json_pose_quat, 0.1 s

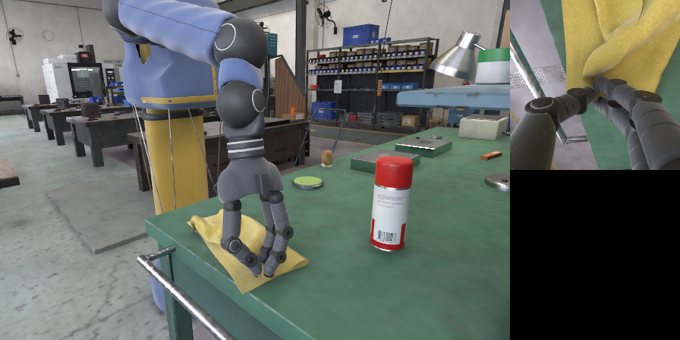R 1067 -508 880, 19 -5 -98, 22 97 0, 0, tips 0 -9 177, 15 7 179, -15 7 178. Camera 1411 -822 1175, -72 64 -28, 67 74 -3
{"arm": {"position": [1.067, -0.508, 0.880], "rotation": [0.098, 0.112, 0.989, -0.012], "gripper": 0.000, "thumb": [0.000, -0.009, 0.177], "index": [0.015, 0.007, 0.179], "middle": [-0.015, 0.007, 0.178]}}

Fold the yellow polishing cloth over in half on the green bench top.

{"arm": {"gripper": 0.012, "thumb": [0.000, -0.021, 0.177], "index": [0.015, 0.020, 0.178], "middle": [-0.015, 0.019, 0.178]}}
